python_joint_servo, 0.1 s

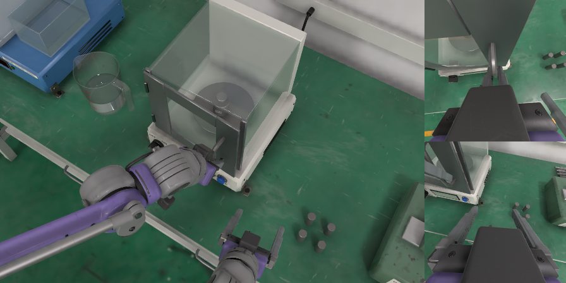R joints 2 -8 117 16 32 -20, 489 -163 173, 78 11 -62, 14 -99 0, 80. L joints -23 11 102 -18 50 27, 555 -15 183, 57 -3 -82, -5 -100 0, 10. Torso joints 280. Camera 204 -233 1034, 40 26 -88, 54 -84 0
right.servo_j([0.041, -0.145, 2.037, 0.287, 0.552, -0.353])
right.gripper.move(0.080)
left.servo_j([-0.398, 0.194, 1.781, -0.319, 0.876, 0.468])
left.gripper.move(0.010)
torso.move(0.280)

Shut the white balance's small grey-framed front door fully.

right.servo_j([0.040, -0.146, 2.037, 0.286, 0.551, -0.351])
left.servo_j([-0.403, 0.237, 1.764, -0.351, 0.889, 0.527])
left.gripper.move(0.000)
